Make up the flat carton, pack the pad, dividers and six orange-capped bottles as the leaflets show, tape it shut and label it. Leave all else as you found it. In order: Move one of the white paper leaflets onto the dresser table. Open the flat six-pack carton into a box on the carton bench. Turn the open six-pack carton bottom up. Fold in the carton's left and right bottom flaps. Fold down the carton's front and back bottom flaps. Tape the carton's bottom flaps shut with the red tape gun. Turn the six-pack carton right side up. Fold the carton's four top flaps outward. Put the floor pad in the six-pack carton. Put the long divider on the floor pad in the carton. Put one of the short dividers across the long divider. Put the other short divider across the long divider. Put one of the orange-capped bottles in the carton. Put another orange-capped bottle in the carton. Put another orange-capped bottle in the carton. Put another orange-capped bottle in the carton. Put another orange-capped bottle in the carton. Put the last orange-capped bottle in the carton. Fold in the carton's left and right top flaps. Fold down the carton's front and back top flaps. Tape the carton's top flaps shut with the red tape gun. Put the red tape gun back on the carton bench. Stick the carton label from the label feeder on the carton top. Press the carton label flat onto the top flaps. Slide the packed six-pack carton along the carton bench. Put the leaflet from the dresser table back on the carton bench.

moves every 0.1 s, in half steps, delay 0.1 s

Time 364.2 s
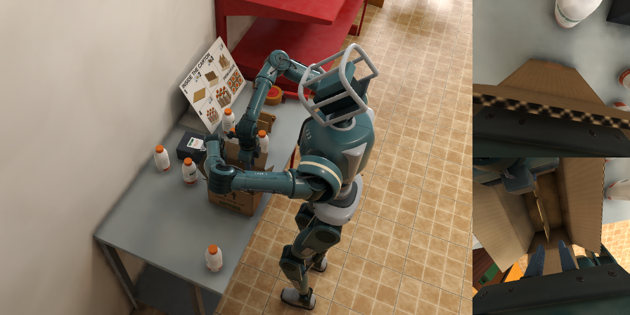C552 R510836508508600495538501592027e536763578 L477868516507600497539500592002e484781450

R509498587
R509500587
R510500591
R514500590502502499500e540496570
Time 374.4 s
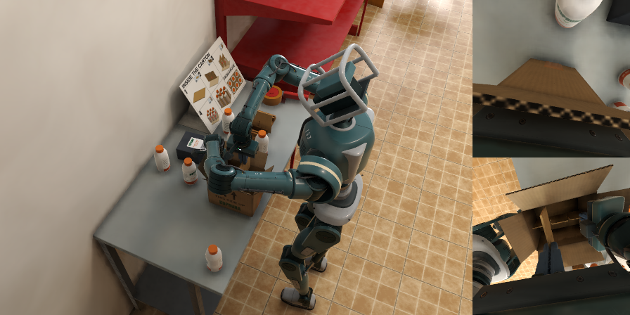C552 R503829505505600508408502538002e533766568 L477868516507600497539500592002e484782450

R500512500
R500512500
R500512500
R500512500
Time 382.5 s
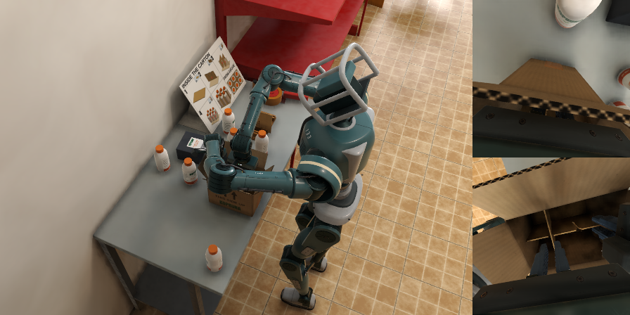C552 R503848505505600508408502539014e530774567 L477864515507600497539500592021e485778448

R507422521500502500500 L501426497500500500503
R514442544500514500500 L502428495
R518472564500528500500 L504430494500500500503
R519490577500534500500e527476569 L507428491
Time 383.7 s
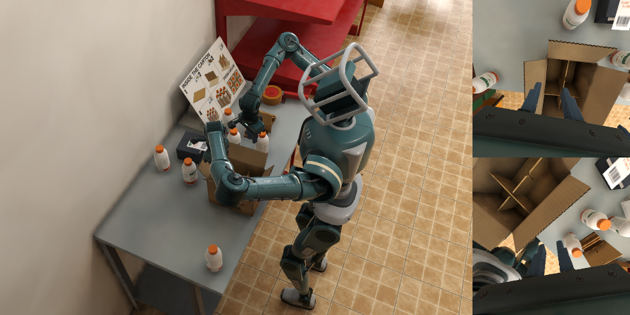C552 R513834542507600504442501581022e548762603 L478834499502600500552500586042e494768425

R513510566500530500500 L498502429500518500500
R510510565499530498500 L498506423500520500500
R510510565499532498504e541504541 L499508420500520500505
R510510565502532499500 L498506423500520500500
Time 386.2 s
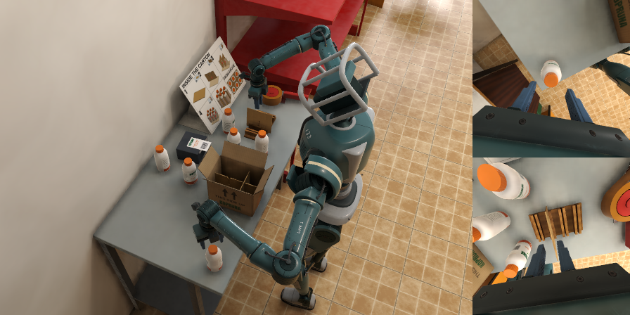C552 R521854608507600494541503591024e585779634 L474850427501600499592500539061e533801383

L500500500500500500494
hold
hold
R493514505
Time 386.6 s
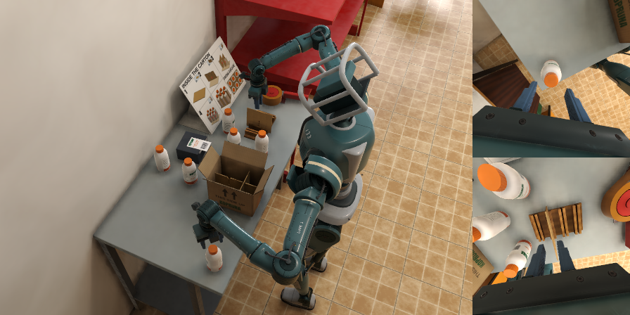C552 R521854608507600494541503591024e585779634 L474850427501600499592500538055e533801383

R488528507500500500503
R484536509
R482534510500500500496
R489530505
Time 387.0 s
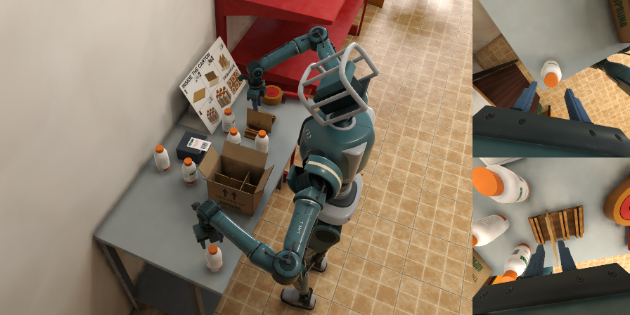C552 R518859609507600493540503591027e582781634 L474850427501600499592500538055e533801383

R496528502501500502493
R500526500
R500524500
R500516500
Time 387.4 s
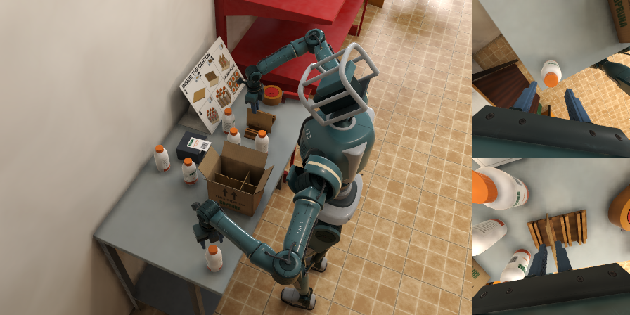C552 R517865610507600494540503591018e580784634 L474850427501600499592500538055e533801383

R500506500
hold
hold
R500500500500500500482
hold
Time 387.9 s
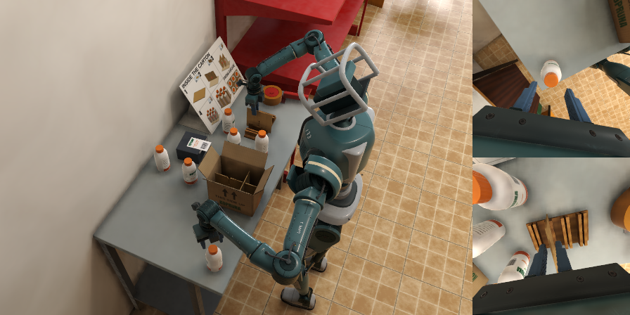C552 R517867610506600494540503591018e580784634 L474850427501600499592500538055e533801383

hold
hold
hold
hold
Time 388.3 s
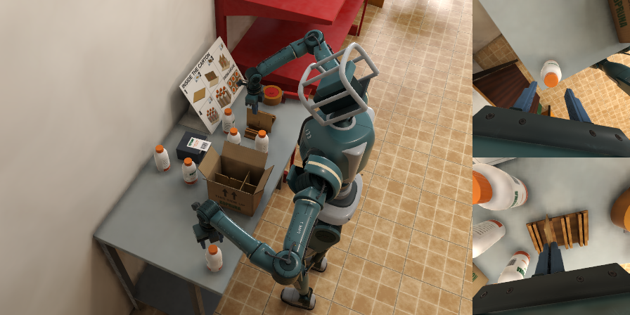C552 R517867610506600494541503591002e580784634 L474850427501600499592500538055e533801383

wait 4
R500496500
R500492500
R500490500
R501490502
R501488502
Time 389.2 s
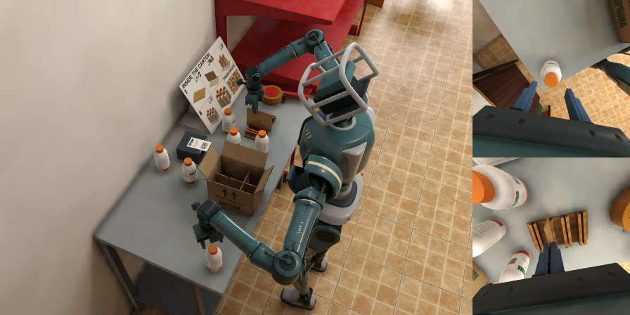C552 R517865610506600494541503591002e580784634 L474850427501600499592500538055e533801383

R500488500
R500488500
R500488500
R500488500
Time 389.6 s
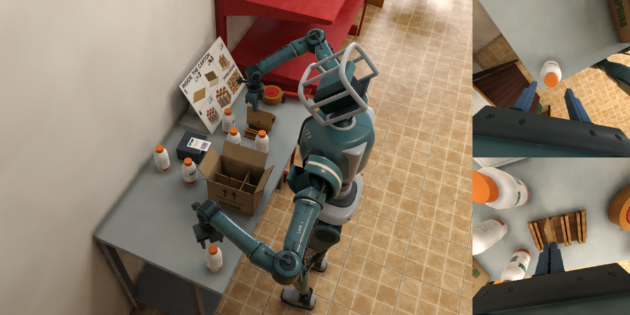C552 R517863610506600494541503591002e581783634 L474850427501600499592500538055e533801383

R500488500
R500488500
R500488500
R500488500
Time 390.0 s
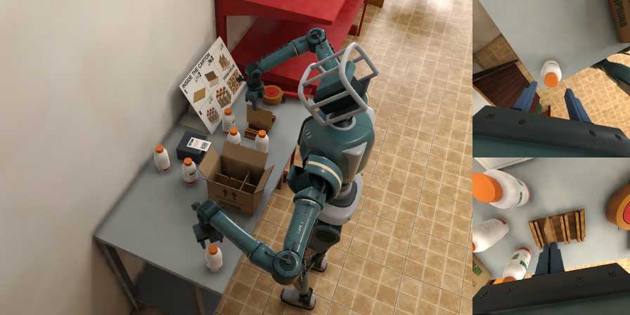C552 R517860610506600494541503591002e582782634 L474850427501600499592500538055e533801383

R500488500
R500488500
R500486500
R500490500
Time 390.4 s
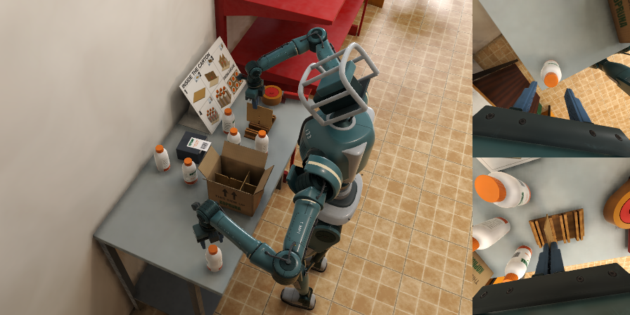C552 R517857610506600494540503591002e583781634 L474850427501600499592500538055e533801383

hold
hold
R504466498499496498500
R504432494500490500500
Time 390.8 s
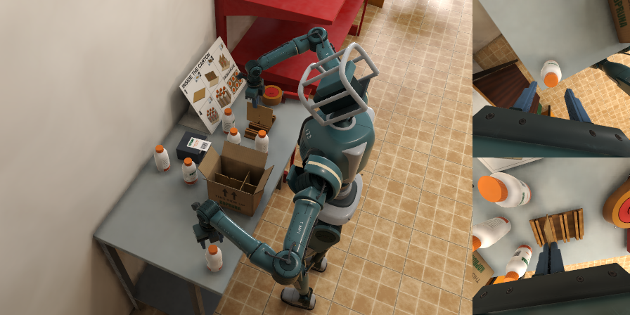C552 R518854610507600494540503592002e583780634 L474850427501600499592500538055e533801383

R503416492500488500500
R502422490500488500500
R500426480500482500500e501468491
R498428470502474499500
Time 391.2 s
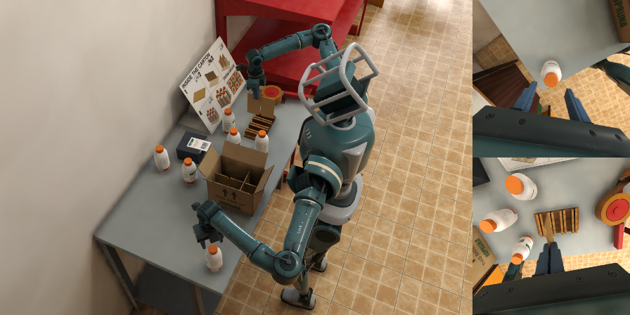C552 R518837607507600494530503595002e585775633 L474850427501600499592500538055e533801382

R497430462503472497500
R496436460503472497500
R492450451502470499500
R488468442500468500500e469474478
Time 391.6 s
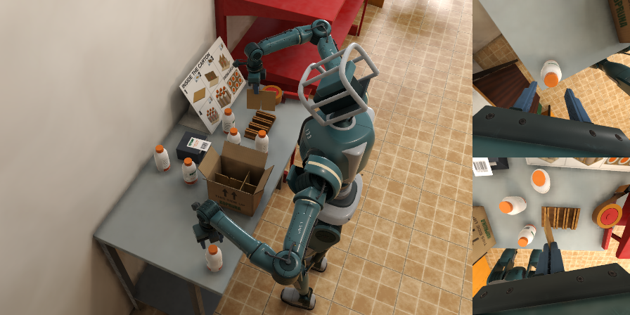C552 R517824598509600498509501600002e581769630 L474850427501600499592500538055e533801383

R486474436500466500500
R484476437500466500500
R484476437500466500500
R484474437500466500500
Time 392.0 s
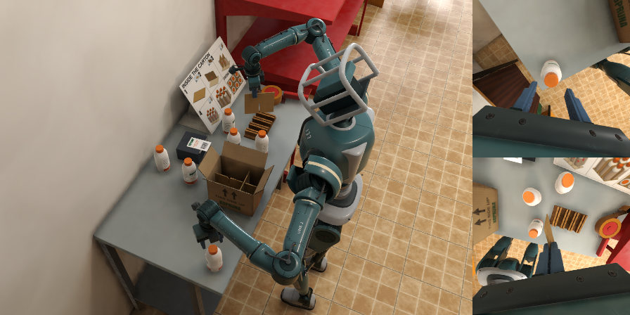C552 R514819585509600501484501599002e573764625 L474850427501600499592500538055e533801383

R484476435500466500500e461478469
R483480433500466500500
R481478434498466501500
R482476436498466501500
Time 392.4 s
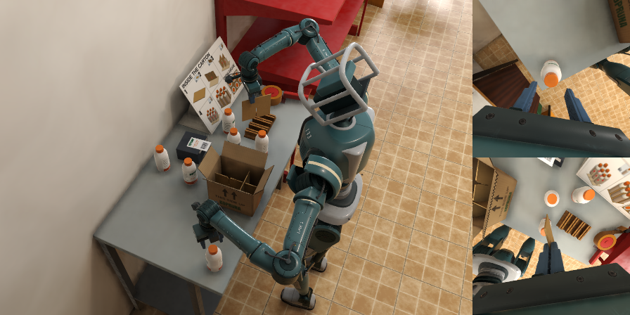C552 R511814571508600503459501591002e564760617 L474850427501600499592500538055e533801383

R482474436500468500500
R483476433500468500500e460482452
R476484428500470500500
R472494423500474500500
